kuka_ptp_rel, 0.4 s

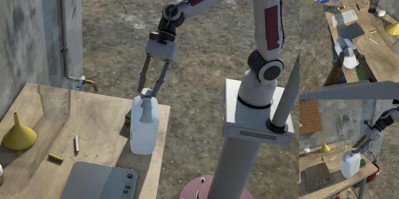R joints -20 12 109 -124 -45 -93, 465 340 216, 16 69 -70, 97 -23 0, 39. Camera 386 1376 1033, 5 -77 -64, -99 -14 9

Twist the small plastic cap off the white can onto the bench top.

PTP_REL {A1 2.55, A2 13.15, A3 -20.41, A4 -7.77, A5 -25.37, A6 -12.78}
GRIP(28.7)
